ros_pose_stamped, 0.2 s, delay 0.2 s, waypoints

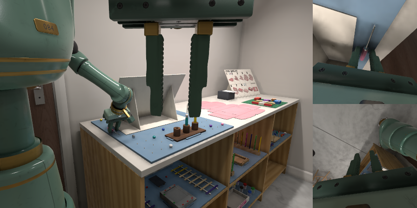R 416 -168 1102, 0 0 -100, -100 -8 0, 26. L 74 430 824, -36 30 -88, -64 -77 0, 26. Base. Camera 430 -345 1142, -18 96 -23, 98 18 0
right_pose: {position: {x: 0.4164, y: -0.1685, z: 1.1024}, orientation: {x: 0.734, y: -0.680, z: 0.000, w: 0.002}}
right_gripper: {position: 0.0256}
left_pose: {position: {x: 0.0738, y: 0.4303, z: 0.8243}, orientation: {x: -0.913, y: 0.329, z: 0.227, w: 0.080}}
left_gripper: {position: 0.0255}
base: {forward: 0.0000, left: 0.0000, turn_left: 0.000}

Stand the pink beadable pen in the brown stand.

right_pose: {position: {x: 0.4162, y: -0.1687, z: 1.1032}, orientation: {x: 0.733, y: -0.680, z: -0.006, w: 0.006}}
left_pose: {position: {x: 0.0731, y: 0.4300, z: 0.8249}, orientation: {x: -0.913, y: 0.328, z: 0.228, w: 0.084}}
left_gripper: {position: 0.0286}
base: {forward: -0.0002, left: 0.0004, turn_left: -0.001}
